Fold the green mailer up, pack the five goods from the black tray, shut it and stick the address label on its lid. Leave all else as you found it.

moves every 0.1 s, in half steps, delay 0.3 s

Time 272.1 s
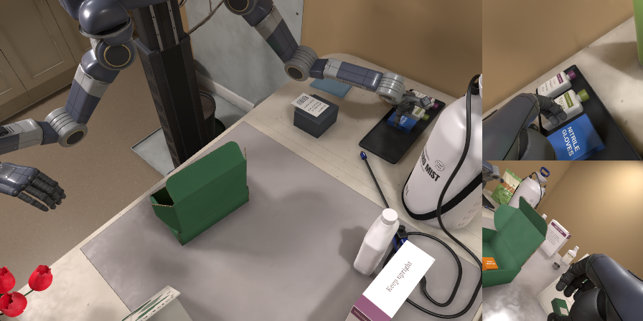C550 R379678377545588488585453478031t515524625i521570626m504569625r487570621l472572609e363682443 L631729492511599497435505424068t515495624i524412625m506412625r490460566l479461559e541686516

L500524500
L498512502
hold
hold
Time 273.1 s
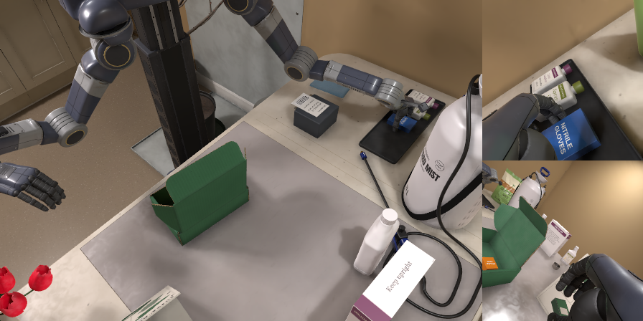C550 R379678377545588488585453478031t515524625i521570626m504569625r487570621l472572609e363682443 L631735492511599497435505424067t515495624i524412625m506412625r490460566l479461559e541686516

Lt500495500i500505500m500505500
Lt500495500i500505500m500505500
Lt500495500i500505500m500505500
Lt500496500i500501500m500501500
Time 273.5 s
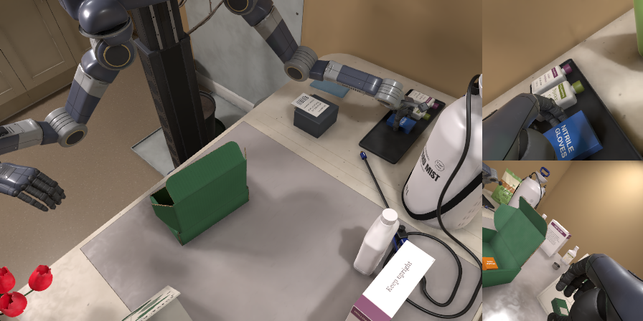C550 R379678377545588488585453478031t515524625i521570626m504569625r487570621l472572609e363682443 L631735492511599497435505424056t515491624i524419625m506419625r490460566l479461559e541686516

Lt501487499i499504499m500504498r500500498l500499499
Lt501479498i499508499m500508498r500500497l501500497
Lt501477497i499510499m500510498
Lt501477496i499512498m500511497r500500497l501499497
L500484502t501477496m499512497r500500497l501500497
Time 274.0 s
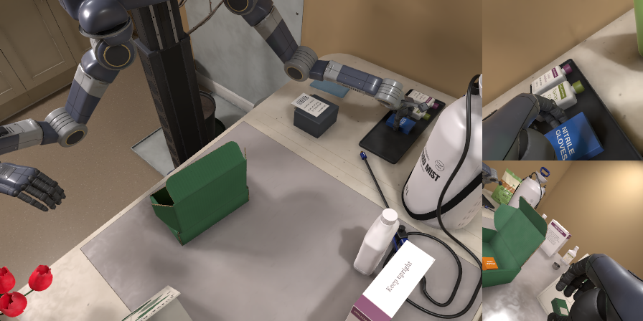C550 R379678377545588488585453478031t515524625i521570626m504569625r487570621l472572609e363682443 L631735492511599497435505424052t515489624i524422625m506422625r490460565l479461559e541686516

L500452502
L498420502r500500497l500500498
L496400500
L476406492500506500500t502477496r500499497l500499498e506494506
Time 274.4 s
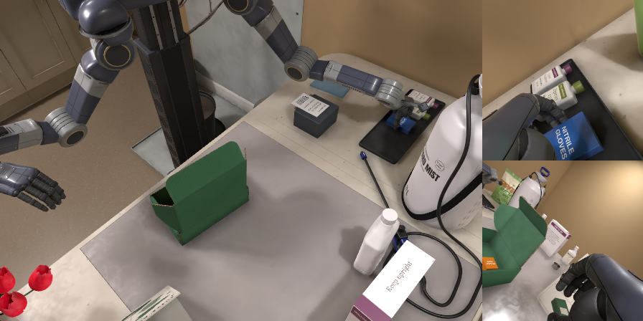C550 R379678377545588488585453478031t515524625i521570626m504569625r487570621l472572609e363682443 L631734492511599497435505424049t515487624i524423625m507423625r490460561l479460555e541686516

L444430478500518500500e482514514
L418458468500526502500e460534516
L406480464500530502500r499499499l500499499e446540516
L400494464500534500500e438540518
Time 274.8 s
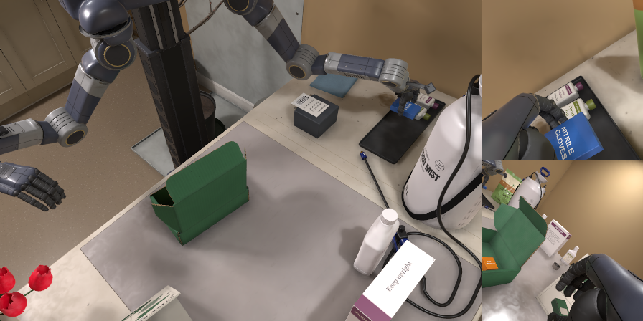C550 R379678377545588488585453478031t515524625i521570626m504569625r487570621l472572609e363682443 L629715491512599497434506425049t515487624i524423625m506423625r490460559l479460553e542685517

L396500466500534500500
L396500468500532502500r500499499l500499499
L400498466500534502500
L402500466500534502500
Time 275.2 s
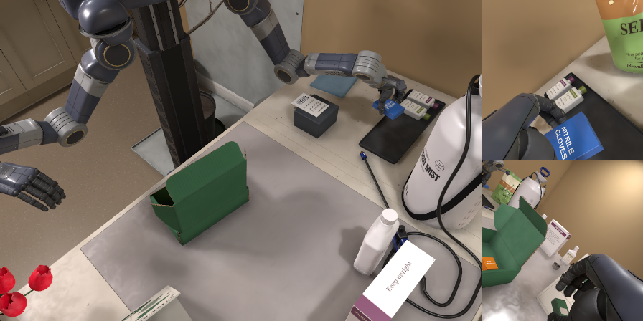C550 R379678377545588488585453478031t515524625i521570626m504569625r487570621l472572609e363682443 L610709483511599495419506442049t515487624i524423625m506423625r490459557l479459552e531693521

L400504466500532502500
L398504468500532500500
L398502472500534500500
L398500470500534502500
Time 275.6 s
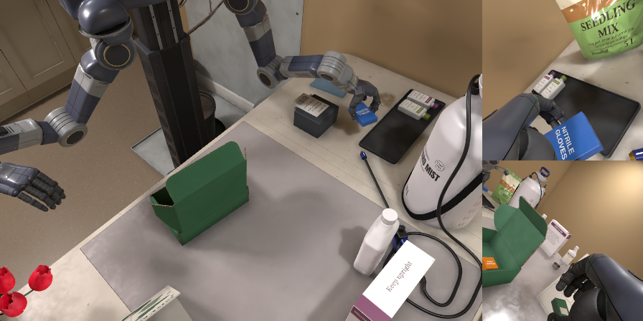C550 R379678377545588488585453478031t515524625i521570626m504569625r487570621l472572609e363682443 L587709476509599492407506464049t515487624i524423625m506423625r490458556l478458551e517700524

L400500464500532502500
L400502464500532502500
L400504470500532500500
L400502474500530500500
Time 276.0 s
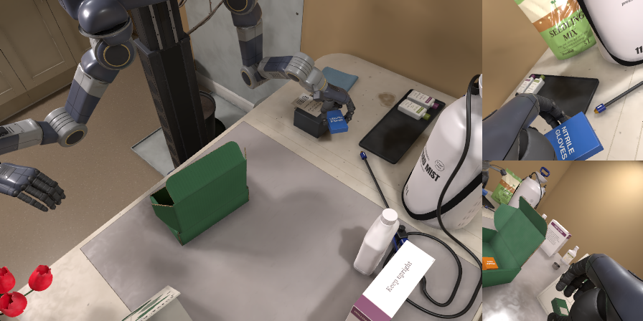C550 R378678377545588488585453478031t515524625i521570626m504569625r487570621l472572609e363682443 L564709469507599490401506488049t515487624i524423625m506423625r490458556l478458551e502703528

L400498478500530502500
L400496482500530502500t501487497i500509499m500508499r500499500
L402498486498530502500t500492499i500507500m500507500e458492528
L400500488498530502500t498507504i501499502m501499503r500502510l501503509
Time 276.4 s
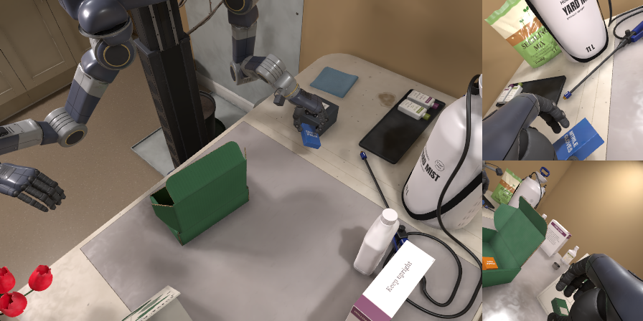C550 R378678377545588488585453478031t515524625i521570626m504569625r487570621l472572609e363682443 L542709461505599490401506512026t516473622i523431624m506431623r490458556l478458551e491703532

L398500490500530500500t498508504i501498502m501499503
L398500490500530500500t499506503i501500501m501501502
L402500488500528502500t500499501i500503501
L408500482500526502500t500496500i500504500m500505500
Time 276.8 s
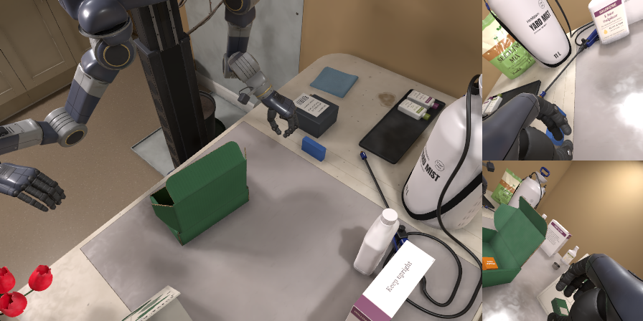C550 R378678377545588488585453478031t515524625i521570626m504569625r487570621l472572609e363682443 L520709457501599488406505534007t516462621i523439624m506439623r490458558l479459552e483701539

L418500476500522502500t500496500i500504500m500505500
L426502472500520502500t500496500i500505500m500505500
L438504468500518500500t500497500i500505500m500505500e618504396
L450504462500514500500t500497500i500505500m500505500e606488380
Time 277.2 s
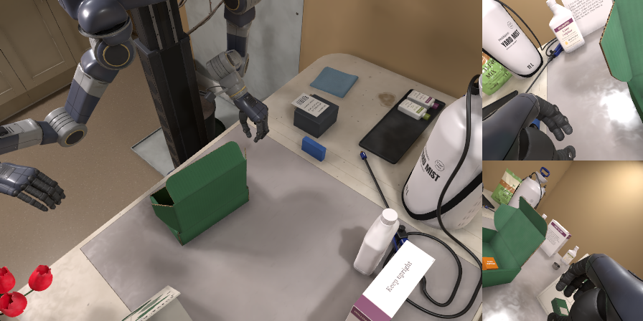C550 R378678377545588488585453478031t515524625i521570626m504569625r487570621l472572609e363682443 L497709454499599489416505554012t515467624i524439625m507440625r490460566l479461560e486701540

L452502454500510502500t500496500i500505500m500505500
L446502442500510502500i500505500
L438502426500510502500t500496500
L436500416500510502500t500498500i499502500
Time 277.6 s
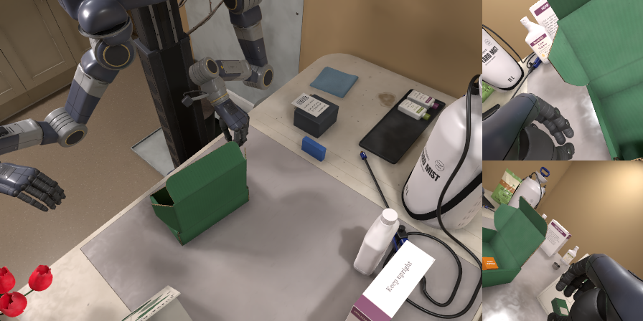C550 R379678377545588488585453478031t515524625i521570626m504569625r487570621l472572609e363682443 L483710447498599488424506564002t515463624i524445625m507446625r490460566l479461560e507702520

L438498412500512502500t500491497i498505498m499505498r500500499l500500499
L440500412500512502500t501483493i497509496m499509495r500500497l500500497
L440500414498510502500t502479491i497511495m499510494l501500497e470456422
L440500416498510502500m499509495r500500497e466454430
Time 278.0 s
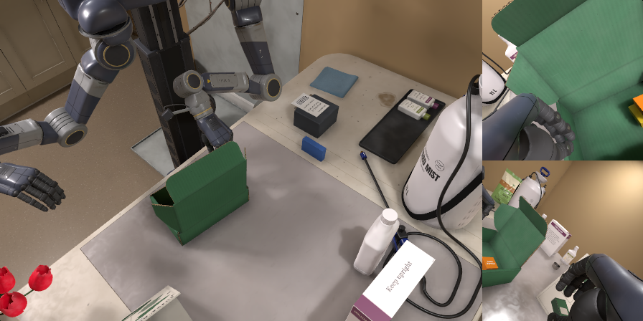C550 R378678377545588488585453478031t515524625i521570626m504569625r487570621l472572609e363682443 L470710431497599489428505570000t515460624i524449626m507449626r490460566l479461560e510695496

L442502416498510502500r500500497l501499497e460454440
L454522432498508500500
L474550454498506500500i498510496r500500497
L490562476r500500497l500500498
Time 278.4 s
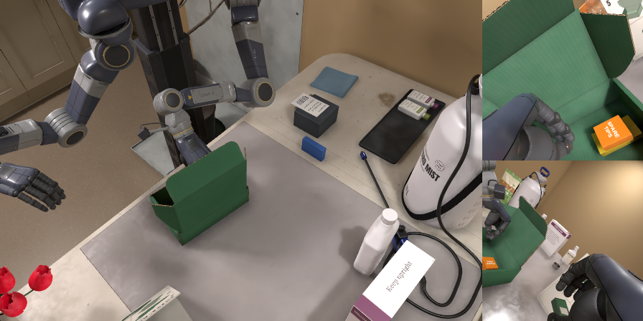C550 R378678377545588488585453478031t515524625i521570626m504569625r487570621l472572609e363682443 L456711412496599490434505575000t516457624i523450625m508451624r490460563l479461557e503686479

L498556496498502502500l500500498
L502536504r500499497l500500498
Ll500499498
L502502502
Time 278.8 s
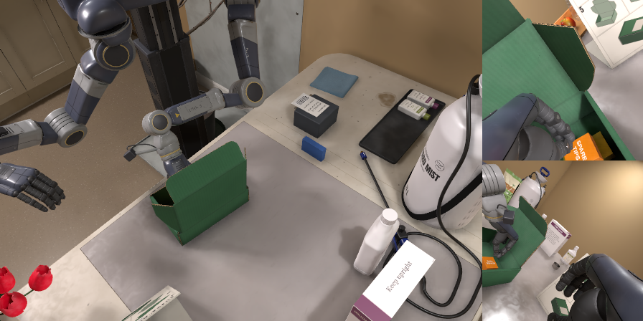C550 R378678377545588488585453478031t515524625i521570626m504569625r487570621l472572609e363682444 L448720400496599490438505578000t516457624i523450625m507451625r490460560l479460554e496682474

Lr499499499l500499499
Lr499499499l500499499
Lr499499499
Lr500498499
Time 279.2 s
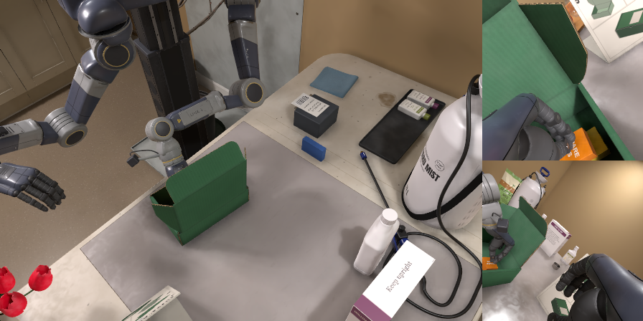C550 R378678377545588488585453478031t515524625i521570626m504569625r487570621l472572609e363682444 L448724400495599489438505578000t516457624i524451625m507451625r490459557l479459551e496683476

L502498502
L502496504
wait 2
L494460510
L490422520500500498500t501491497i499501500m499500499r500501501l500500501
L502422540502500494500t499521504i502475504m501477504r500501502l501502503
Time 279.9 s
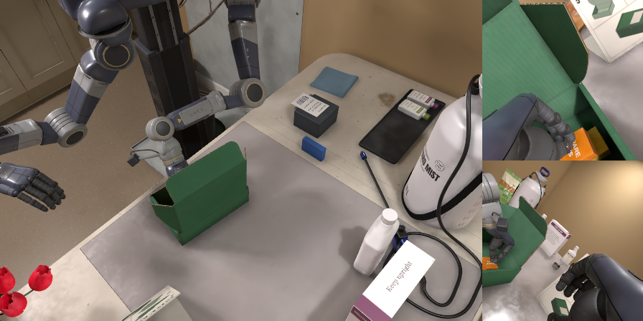C550 R378678377545588488585453478031t515524625i521570626m504569625r487570621l472572609e363682444 L449724401495599489438505578000t516457624i524451625m507451625r490457556l478458551e497683476

L522440560502498490500t499545502i502453501m502452502r500502505l501502505e516500500
L540466576502498484500t499553500i500454500m500449501r500502509l501502507e528512514
L550486582504498482500t500539496m498466498
L548496580504498482500i498481495m497484497
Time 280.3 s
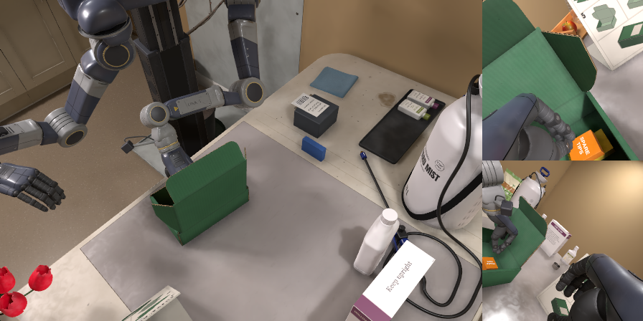C550 R378678377545588488585453478031t515524625i521570626m504569625r487570621l472572609e363682444 L448712405497599490438506578000t516458624i524446627m507447625r490458557l478459552e497682474

L542498572504498484500r500500502l500500502e512532542
L542496574504500484500e474562590
L552494584506498482500e448576630
L566498586508496478500e460558628
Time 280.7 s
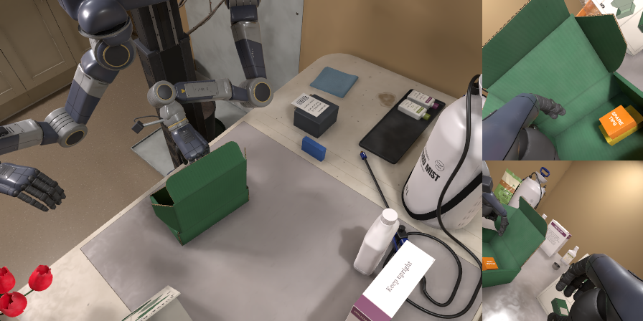C550 R379678377545588488585453478031t515524625i521570626m504569625r487570621l472572609e363682443 L458707421509599491438512577096t515510624i524400626m507396626r490460565l479461558e503686480

L574500576510496478500e484534602
L578502564512496478500e500522580
L582506556514498480500
L582506554516498480500
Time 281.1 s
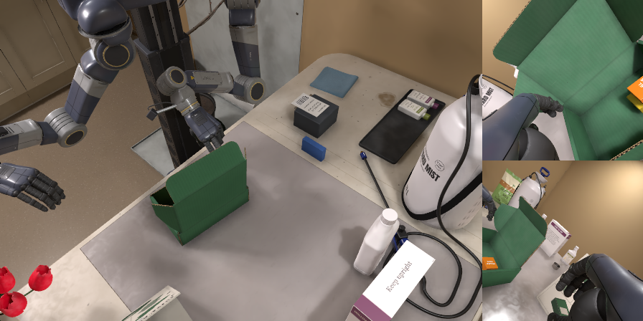C550 R378678377545588488585453478031t515524625i521570626m504569625r487570621l472572609e363682443 L470706438521598495439517577096t515512623i523394624m506394625r490460566l479461560e496699503

L580504556518496480500
L578504554520496480500
L580502550520496480500
L584504542520494480500
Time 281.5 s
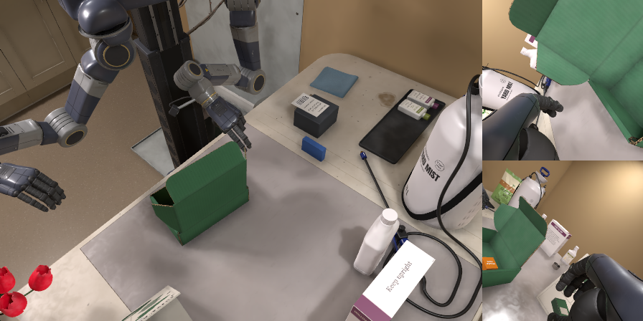C550 R379678377545588488585453478031t515524625i521570626m504569625r487570621l472572609e363682443 L488707451535593506440518578096t515512623i523394624m506394625r490460566l479461560e498703520

L588512532522492480500
L590516516524492482500
L592518500526490482500
L592522482526488484500
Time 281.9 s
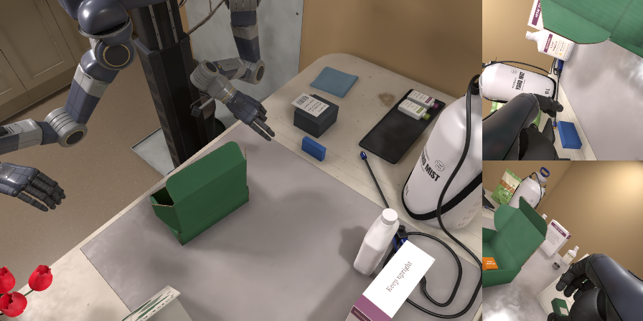C550 R378678377545588488585453478031t515524625i521570626m504569625r487570621l472572609e363682443 L506707462548585521439514578096t515512623i523394624m506394625r490460566l479461560e497703534

L590526468526488486500
L590528460526488486500
L590526456524486486500
L570518466518490490500
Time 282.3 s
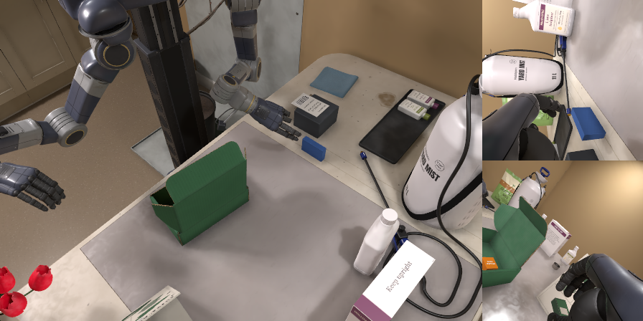C550 R378678377545588488585453478031t515524625i521570626m504569625r487570621l472572609e363682443 L527711463555572541435507575096t515512623i523394624m506394625r490460566l479461560e496703533

L532508486508496496500
hold
L498498502
hold
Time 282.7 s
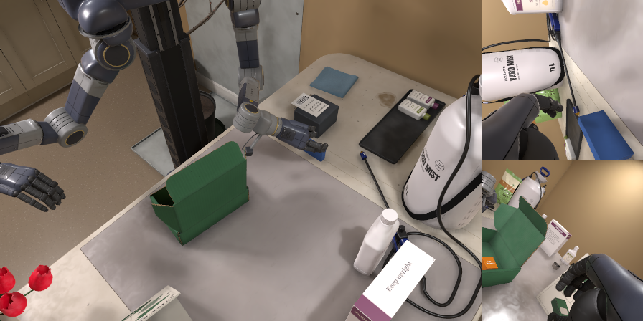C550 R379678377545588488585453477031t515524625i521570626m504569625r487570621l472572609e363682443 L545716455556558559428500569096t515512623i523394624m506394625r490460566l479461560e499703519

hold
hold
L500502500
L498502500
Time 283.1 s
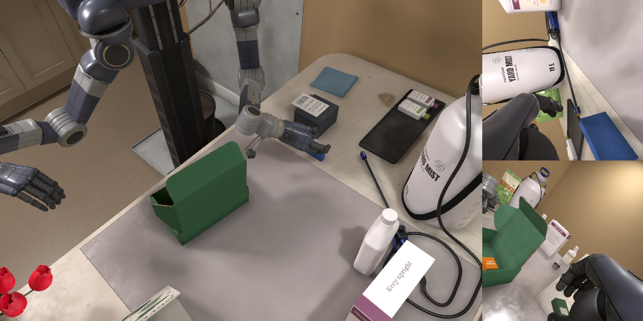C550 R378678377545588488585453478031t515524625i521570626m504569625r487570621l472572609e363682443 L546716455557557559428500569096t515512623i523394624m506394625r490460566l479461560e499703518

hold
hold
hold
L510522516
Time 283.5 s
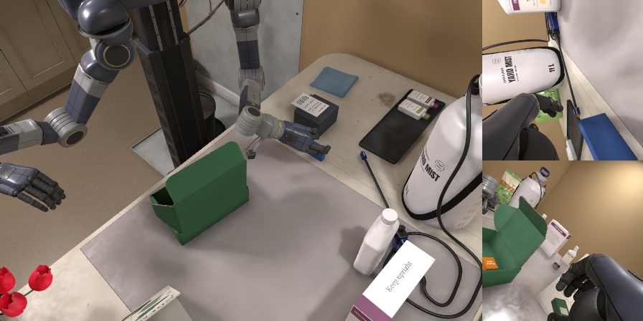C550 R378678377545588488585453478031t515524625i521570626m504569625r487570621l472572609e363682443 L546716454557557559428500569096t515512623i523394624m506394625r490460566l479461560e499703518

L518544530500498500500
L516548532
L512544524
L508540516
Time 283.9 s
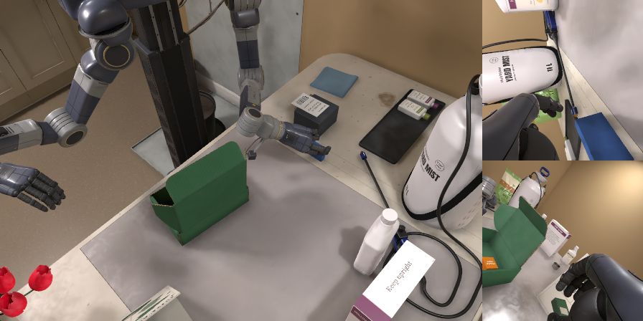C550 R378678377545588488585453478031t515524625i521570626m504569625r487570621l472572609e363682443 L547720456557557559428500569096t515512623i523394624m506394625r490460566l479461560e499703520

L504532510
L502518504
hold
L500500502
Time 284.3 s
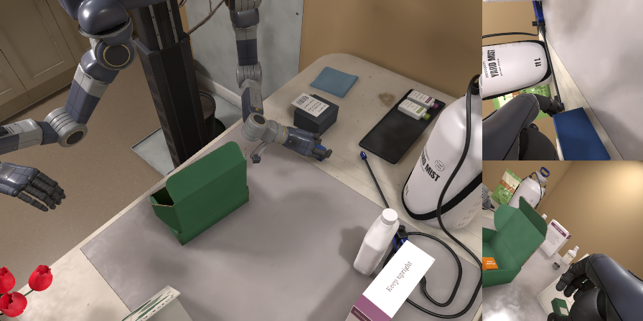C550 R378678377545588488585453478031t515524625i521570626m504569625r487570621l472572609e363682443 L549729461556557560427500569096t515512623i523394624m506394625r490460566l479461560e497703526

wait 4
L500498504
hold
hold
hold
Lt500496501i500510501m500505500
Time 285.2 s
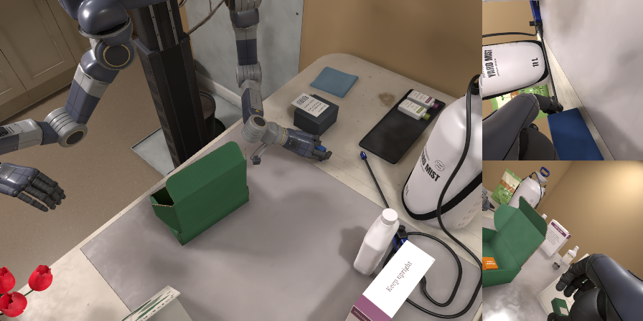C550 R378678377545588488585453478031t515524625i521570626m504569625r487570621l472572609e363682443 L549731461556557560427500569096t515512623i523394624m506394625r490460566l479461560e497703526

hold
Lt500493501m500505500
Lt500493500i500506500m500505500
Lt500494500i500507500m500505500
Lt500495500m500505500
Lt500500501i500501500m500505500
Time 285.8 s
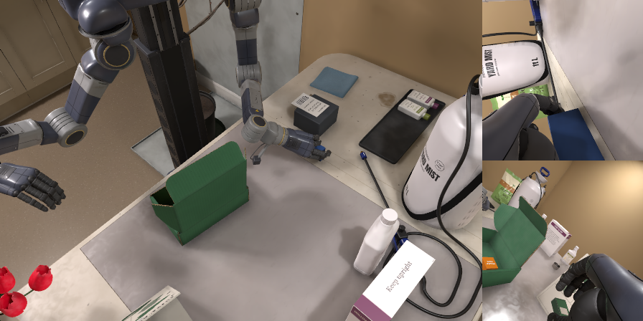C550 R378678377545588488585453478031t515524625i521570626m504569625r487570621l472572609e363682443 L550731461556557560427500569091t515508624i523404625m506399625r490460566l479461560e497703526

Lm500505500
Lm500505500
Lt500499500i500503501m501500500
Lt500488502i500508501m500504500r500500499l500500499
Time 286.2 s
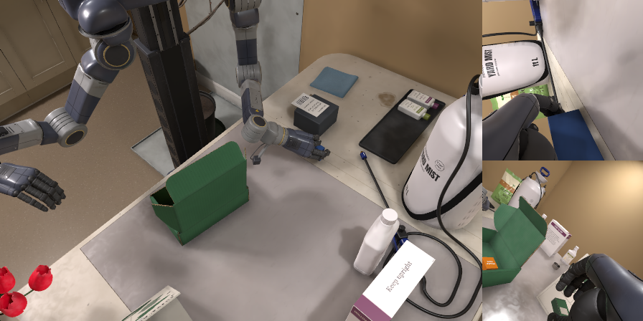C550 R378678377545588488585453478031t515524625i521570626m504569625r487570621l472572609e363682443 L550731461556557560427500569083t515504624i524407625m506405625r490460566l479461560e497703526

L500484502t500478502i500512501m500509500r500500497l500500497
L500458500t501470501i499516500m500513499l501500497
L492440504494502504500t501472501m500513499r500500497
L474440510486504510500t501474501i499517500m500514499r500500497l501499497
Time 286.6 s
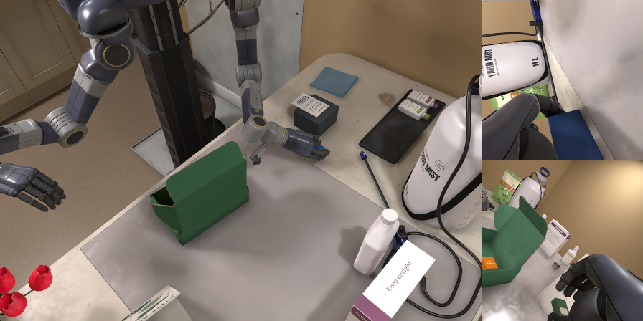C550 R378678377545588488585453478031t515524625i521570626m504569625r487570621l472572609e363682443 L550731461556557560427500569083t515505624i524407625m506406625r490460566l479461560e497703526

L456448516480504514500
L442456518476506518500r500500497
L438462518474506520500r500500497l500500498
L438468518472506520500
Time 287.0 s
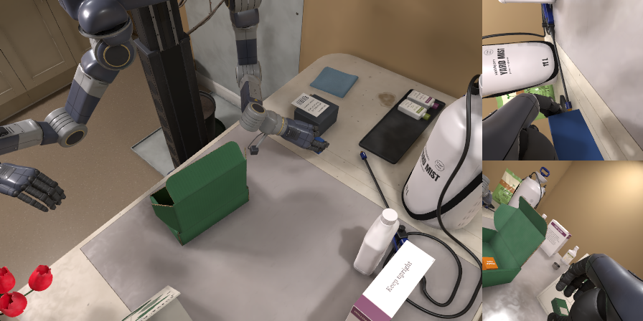C550 R379678377545588488585453478031t515524625i521570626m504569625r487570621l472572609e363682443 L547720461555562556428501570078t515501625i524408625m506407625r490460562l479461556e496703527

L436472518472508522500t502475501i498516500r500499497l500500498
L434474518472508522500
L430476510472506522500
L424478498474504522500r499499499l500499499
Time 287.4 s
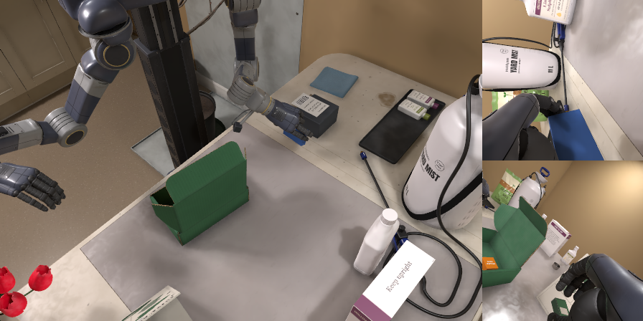C550 R378678377545588488585453478031t515524625i521570626m504569625r487570621l472572609e363682443 L533712464547579539432505573078t515501625i524408625m506408625r490460559l479460553e494703535

L418480482476504524500
L414484468478504524500
L414490458480502522500r500499499l500499499
L416496452482502522500
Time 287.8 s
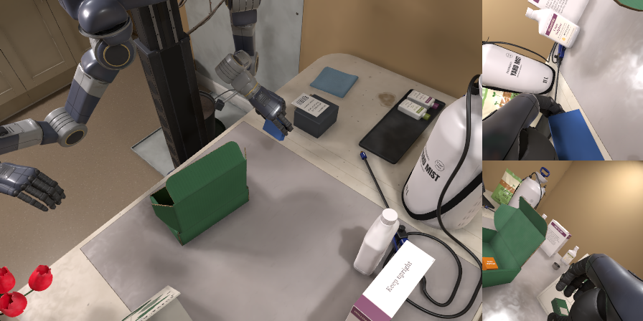C550 R378678377545588488585453478031t515524625i521570626m504569625r487570621l472572609e363682443 L517707465534592518434510575078t515502625i524408625m506408626r490459557l479460552e494702542

L418498450484502522500
L418496452484502522500
L420496450482502524500
L424498448482502524500
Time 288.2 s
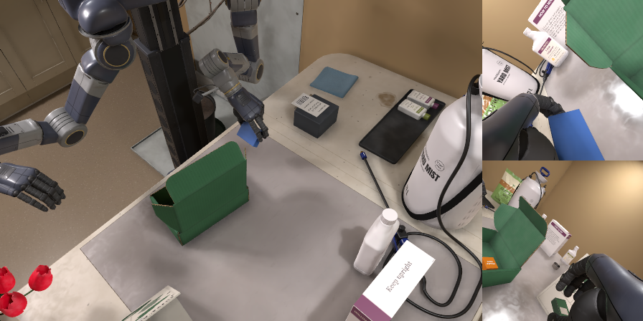C550 R378678377545588488585453478031t515524625i521570626m504569625r487570621l472572609e363682443 L497705455518598502434510575078t515502625i524408625m506408626r490458556l478458551e497703532

L432500446484504522500
L438500442484504524500
L446502440484504524500
L454506438484504524500
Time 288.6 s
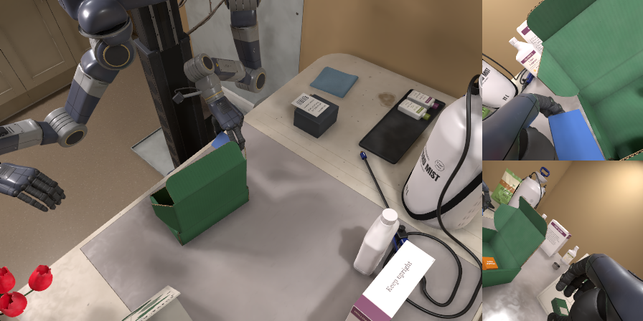C550 R378678377545588488585453478031t515524625i521570626m504569625r487570621l472572609e363682443 L479705443501599490434509574078t515502625i524408625m506408626r490457556l478458551e498703519

L460510436484504524500
L462510432484504524500
L464510428484504524500
L466514428484504524500
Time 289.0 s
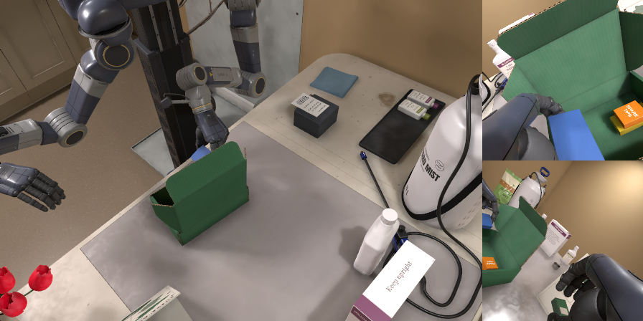C550 R378678377545588488585453478031t515524625i521570626m504569625r487570621l472572609e363682443 L465706429484596479435505575078t515502625i524408625m506408626r490457556l478458551e498702511

L468520434486504522500
L470528438486504520500
L478540456488502516500
L488550482
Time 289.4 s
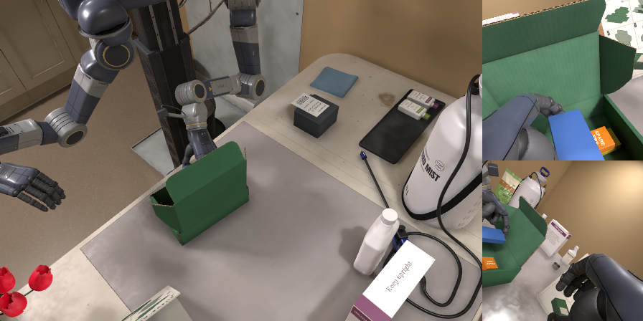C550 R378678377545588488585453478031t515524625i521570626m504569625r487570621l472572609e363682443 L456708413466589470436502577078t515502625i524408625m506408626r490457556l478458551e497700506

L496542498496502502500
L500522504
hold
L502498502
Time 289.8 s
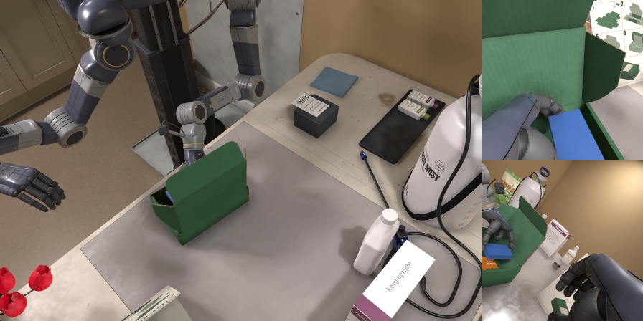C550 R378678377545588488585453478031t515524625i521570626m504569625r487570621l472572609e363682443 L450717403456583465437500578078t515502625i524408625m506408626r490457556l478458551e497700505

hold
hold
L502512502
L500526502
L500526502
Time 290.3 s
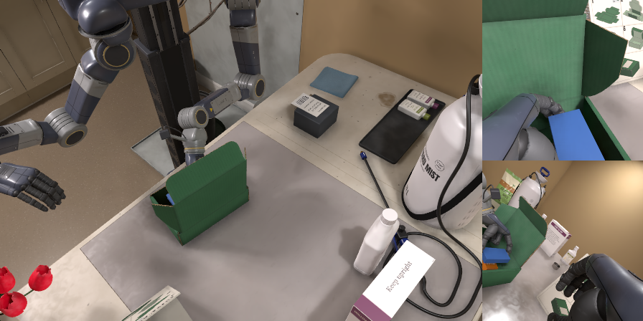C550 R378678377545588488585453478031t515524625i521570626m504569625r487570621l472572609e363682443 L450719403456582464438501579078t515502625i524408625m506408626r490457556l478458551e497700506

L498518504
hold
L500502504
hold
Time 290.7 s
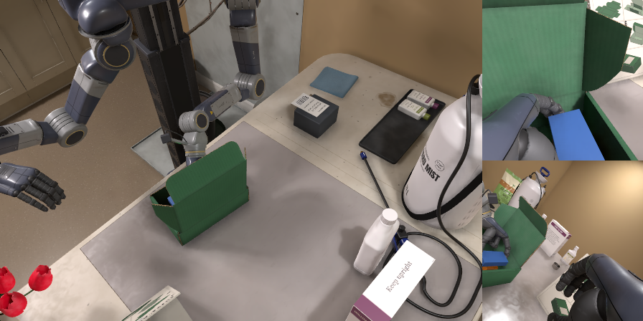C550 R378678377545588488585453478031t515524625i521570626m504569625r487570621l472572609e363682443 L450724403456582464438501579078t515502625i524408625m506408626r490457556l478458551e497701507

Lt500475501i499516500r500499500
Lt500481501i499512500m500510499
Lt500494501i500504500m500503500r499500500
Lt500501500i500499500m500499500r500501500
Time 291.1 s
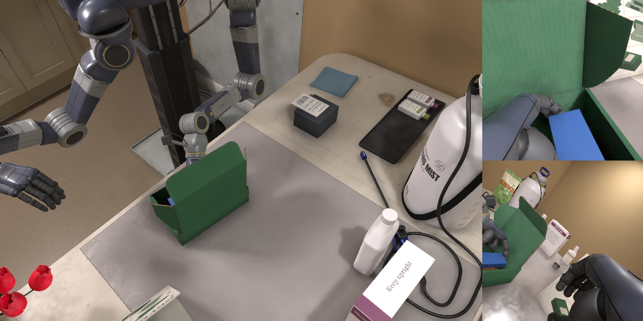C550 R378678377545588488585453478031t515524625i521570626m504569625r487570621l472572609e363682443 L450725403456582464438501579078t515502625i524408625m506408626r490457556l478458551e497701508

Lt501502500i500498500m500498500
Lt501502500i500497500m500497500
Lt500503500i500496500m500496500
Lt500505499i500492500m500492500r500501504l500501503
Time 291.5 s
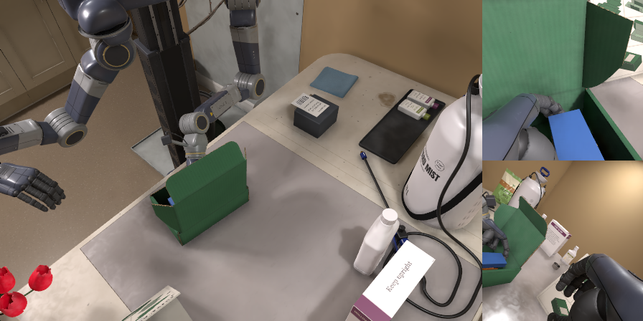C550 R378678377545588488585453478031t515524625i521570626m504569625r487570621l472572609e363682443 L450725403456582464438501579082t515504625i524406625m506406626r490458556l478458551e497701508

Li500494500m500494500
Lt500501500r500501507l501502506
Lr500501505l500501503
Lr500501504
